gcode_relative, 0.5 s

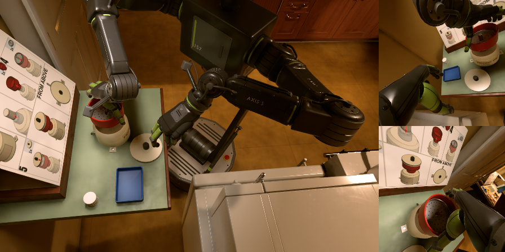R 490 -101 164, -1 -1 -100, 0 -100 1, 96, tips 15 -32 111, 21 125 111, 4 126 112, -13 127 108, -30 122 87. L 434 136 214, 1 0 -100, -95 32 -1, 83, tips 15 3 124, 24 -96 125, 7 -96 125, -10 -40 66, -22 -39 60. Base. Camera 716 389 879, -44 -30 -85, -66 74 8

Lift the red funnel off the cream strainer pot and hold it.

T1 G91 G1 X5.2 Y-3.7 Z-0.1 A-0.3 B-0.6 C-63.0 S96.0
T2 G91 G1 X0.0 Y0.0 Z0.0 A0.0 B0.0 C0.0 S83.3
